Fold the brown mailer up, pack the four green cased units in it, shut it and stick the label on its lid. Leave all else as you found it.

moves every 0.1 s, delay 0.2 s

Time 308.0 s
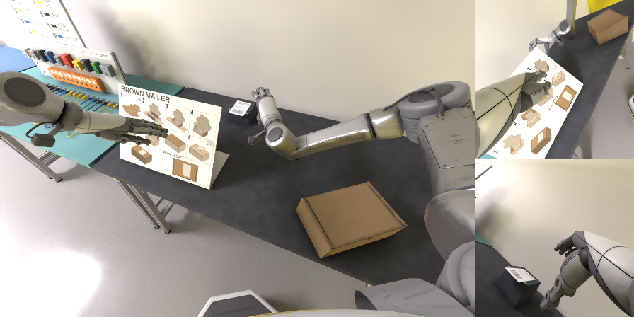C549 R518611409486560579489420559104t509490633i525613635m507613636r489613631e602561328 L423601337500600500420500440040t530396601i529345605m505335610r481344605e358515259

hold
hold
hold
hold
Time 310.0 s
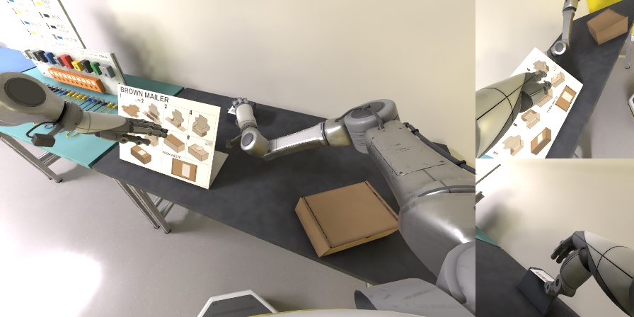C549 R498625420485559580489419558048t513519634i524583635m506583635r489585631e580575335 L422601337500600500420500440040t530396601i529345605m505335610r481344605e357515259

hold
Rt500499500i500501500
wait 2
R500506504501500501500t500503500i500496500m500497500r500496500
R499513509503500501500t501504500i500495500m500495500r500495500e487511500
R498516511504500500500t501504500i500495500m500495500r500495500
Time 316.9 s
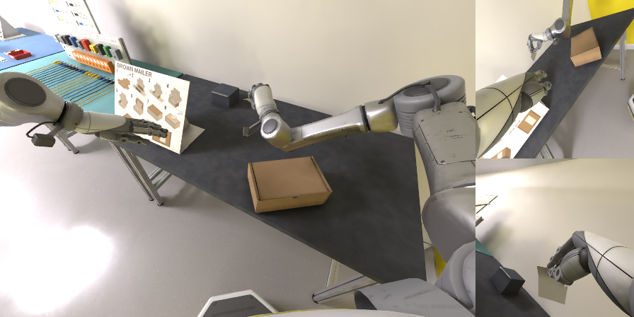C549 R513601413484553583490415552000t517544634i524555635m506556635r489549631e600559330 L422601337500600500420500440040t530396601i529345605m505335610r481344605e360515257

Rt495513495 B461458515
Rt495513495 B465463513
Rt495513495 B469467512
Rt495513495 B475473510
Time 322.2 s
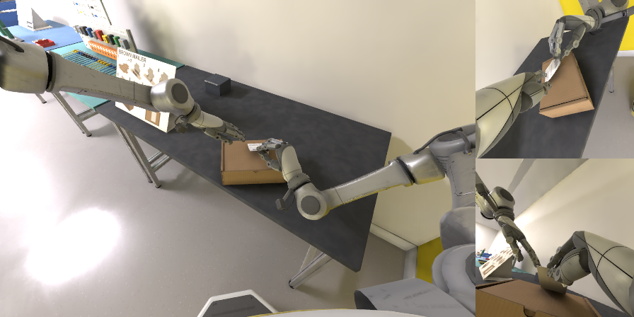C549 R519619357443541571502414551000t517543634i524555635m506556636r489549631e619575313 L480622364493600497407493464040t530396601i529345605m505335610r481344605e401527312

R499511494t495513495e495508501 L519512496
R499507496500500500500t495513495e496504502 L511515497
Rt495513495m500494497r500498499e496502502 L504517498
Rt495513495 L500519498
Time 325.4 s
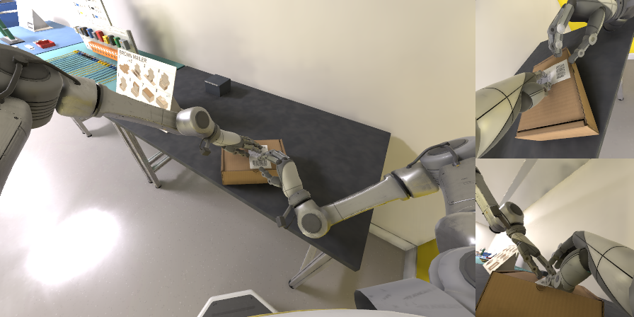C548 R520624348443541572503414551020t515531634i524568636m507568635r488568631e619582312 L494638364500600502407501464041t530396602i528346606m506332607r480344606e408542318

Lm494520519r502501502
Li500501502
R500500500 Lm494521520
Lr502501501
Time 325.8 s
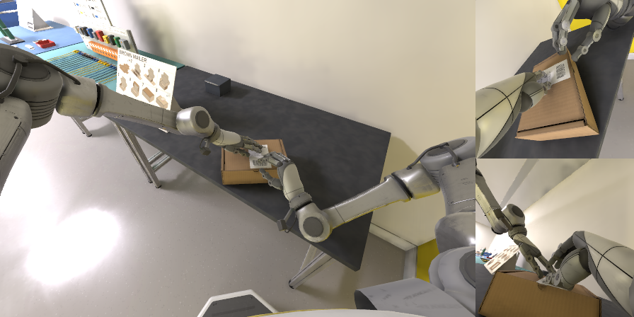C548 R520624346443541572503414551018t516533634i524568636m507568635r488568631e619582312 L494638364500600502407501465040t530395601i528346606m506332607r480344606e408542318

Li500503503m493522520
R500501501 Lm493523521
R500501502 Lr502501500
Li501501500m493523521
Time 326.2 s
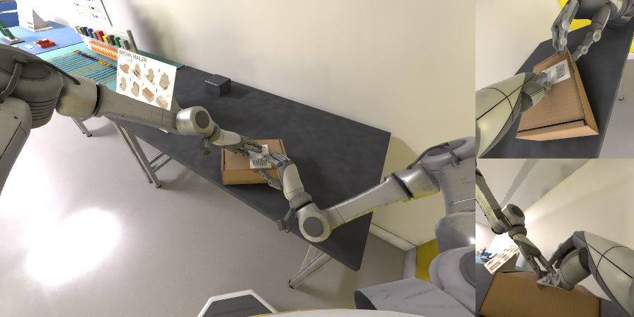C548 R520624346443541572503414551018t516533634i524568636m507568635r488568631e619582312 L494638364501600502406501465040t530395601i528346606m506332607r481344606e408542318

Li501500500m493524521
Li502500499r500502502
Rt500499500i501501500m500501500r500501500 L497510498m493525522r500500501
R506493496t499496500i501504500m500504500r500505500 L498501498i501500499r499500501
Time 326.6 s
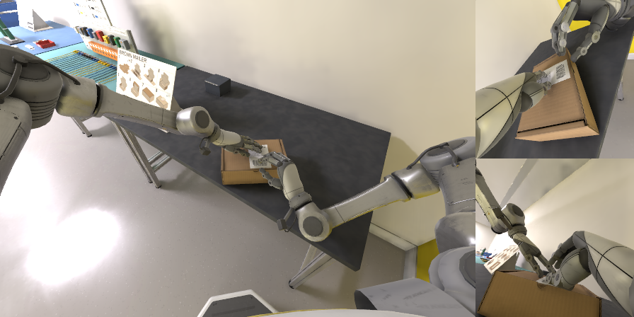C548 R520625347443541572503414551018t516533634i524568636m507568635r488568631e619582312 L494638364501600502406501465040t530396601i528346606m505332608r482344605e408542318

R514484492t499493500i500508500m500508500r500508500 L498489498m493526522
R519480494500502500500t498490500i500510500m500510500r500510500 L498482494m494525521r499500500
R519479501499504501500t498489500i500511500m500511500r500511500e514479492 L498480489i499499500m496522516r500499499
R519481514498506501500t498489500i500511500m500511500r500511500 L498486480m498516511r500499499
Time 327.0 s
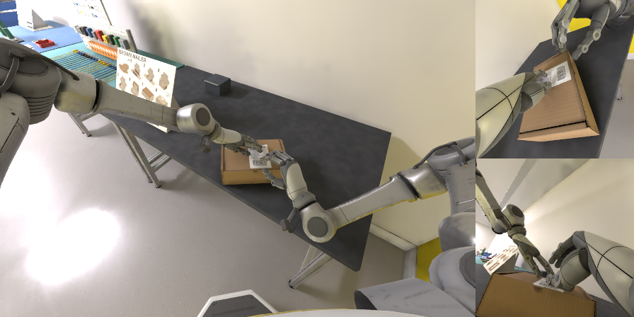C549 R523622345443541572503414551025t515530634i525571636m507571635r488572631e622579309 L494635363499600501406499465037t530396601i530346605m502339615r481344606e409538317

R521482526498509501500t498489500i500511500m500511500r500511500 L499493472498500503500m500508505
R523484533498512500500t498489500i500511500m500511500r500511500 L500501471m505486491
R523484537497513500500t498489500i500511500m500511500r500511500e505482499 L500505475m505482487
R523485539497513500500t498490500i500510500m500510500r500510500e503482501 L500511484m505483487
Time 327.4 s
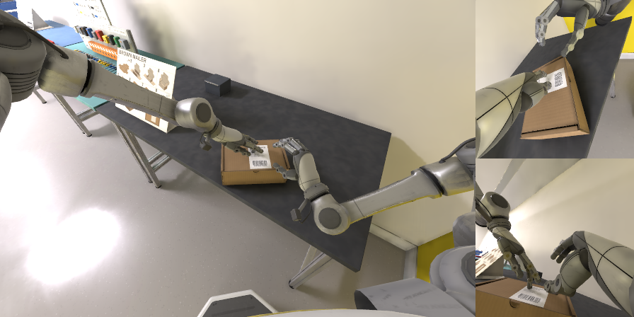C549 R533613352451542576510416553056t513515634i525587636m507587636r488588631e629569305 L494630354494600498407494465027t530395601i529345605m498361631r481343605e412526316

R523484539497513501500e502484501 L499516492m503490491
R523484538497513501500e499487502 L499518496m502491491
R522484538497513500500e499487503 L499519497m502496496
R523484538496513500500e498489503 L500516498m502498498
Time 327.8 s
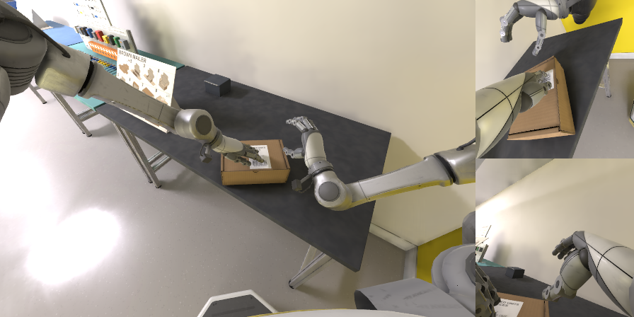C549 R542608367463546581519418555078t511504634i525598636m507598636r488599631e629563305 L494634349494600498407493465037t530396601i529345605m503339616r481343605e413526316

R523485538496513501500e497488505 Lr500499499
R517490527498510500500 L501501499m502505506
R508495513 L501492499m502506507r499500500
R502498503 L500481498m502507508r499501501
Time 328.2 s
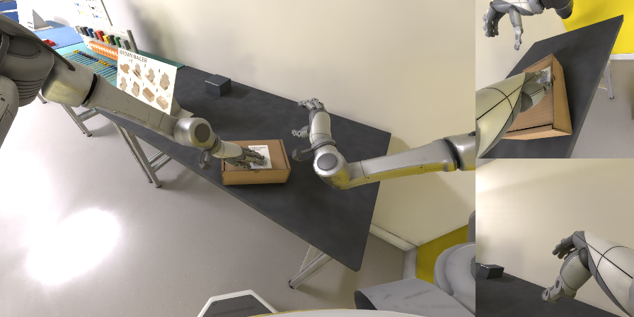C549 R554601386478550584531422555080t511503634i525599636m507599636r488599631e630556306 L494638349497600500407497464043t530396601i529344604m504329603r481341603e411530317

L499470497
L490467497500499501500m500502502r500501501
R498498497500500500500 L479471496500498499500m499499499r501501501
L465479495501496498500
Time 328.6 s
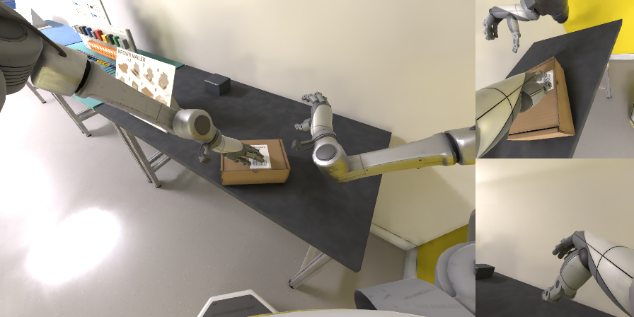C549 R555600387481550584531422554080t511503634i525599636m507599636r488599631e629556305 L494630348494600498407494465039t530396601i529345605m506336611r480342604e412523314

L454485495502495497500
L448488494502494496500
R499499499 L447489493501494495500
L447489492502494495500
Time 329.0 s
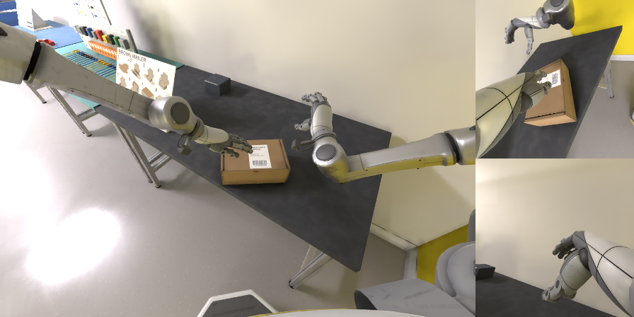C549 R554600387480550584531422554080t511503634i525599636m507599636r488599631e629556306 L481621347497600500409498460039t530395601i529345605m505335611r481343605e398516307

L446490492502494495500e446516460
L446489493502493496500e449519457
L447490493502494496500e455518455
L464493495501496497500e472513469
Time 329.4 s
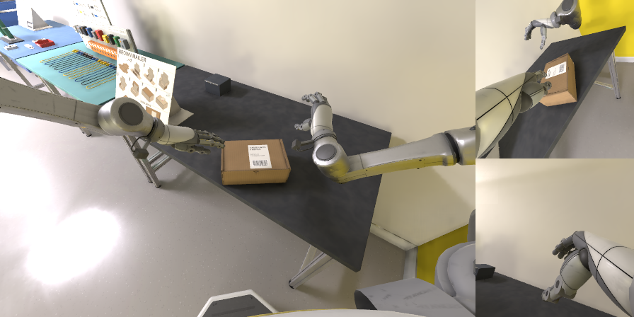C549 R555600387480550584531422554080t511503634i525599636m507599636r488599631e629556306 L459616344505600504413506452039t530396601i529345605m505335611r481343605e375520291

L485497497e489508488
hold
hold
hold
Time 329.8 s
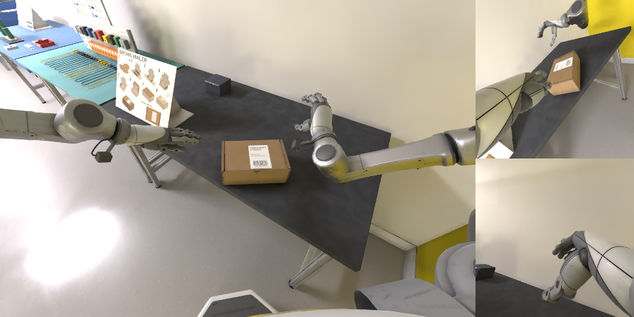C549 R555600387481550584531422554080t511503634i525599636m507599636r488599631e630557306 L445614343509599506416511447039t530396601i529345605m505335611r481343605e362525278

hold
hold
R499497497
hold
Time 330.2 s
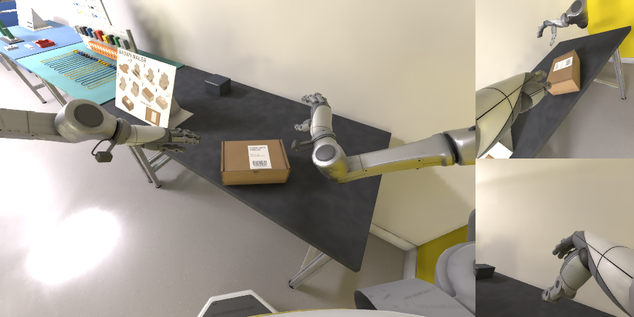C549 R555601387481551584531422554080t511503634i525599636m507599636r488599631e629557306 L444614343509599506416510447039t530396601i529345605m505335611r481343605e362525277

hold
hold
hold
hold
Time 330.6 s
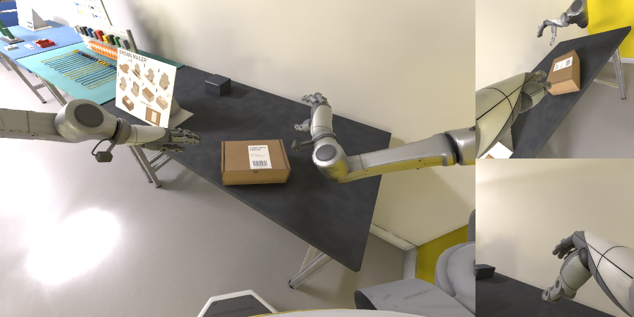C549 R555600387481551584531422554080t511503634i525599636m507599636r488599631e629556306 L444614343509599506416510447039t530396601i529345605m505335611r481343605e362525278

hold
hold
hold
hold
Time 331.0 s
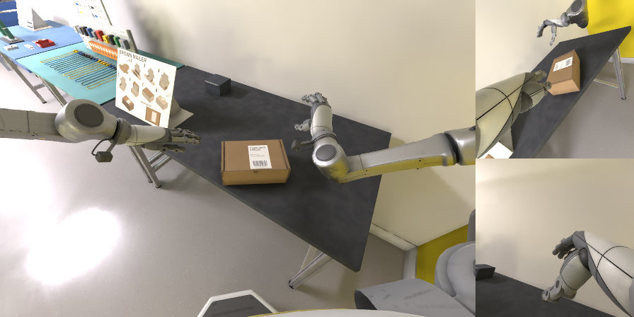C549 R555600387481550584531422554080t511503634i525599636m507599636r488599631e629556306 L444614343509599506416510447039t530396601i529345605m505335611r481343605e362525278

hold
hold
hold
hold
